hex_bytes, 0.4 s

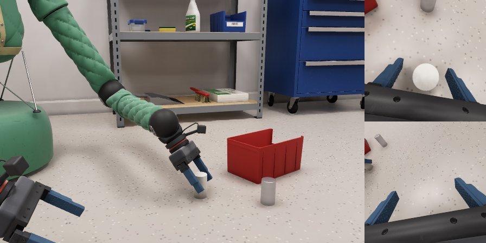R -199 309 523, 81 55 19, 14 13 -98, 110. L 60 379 896, 55 81 -21, -34 -1 -94, 83. Camera 426, 0 21 98, 100 1 0

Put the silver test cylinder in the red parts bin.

7FF8027FE7FF8008010007FC8008067FF8008019BF
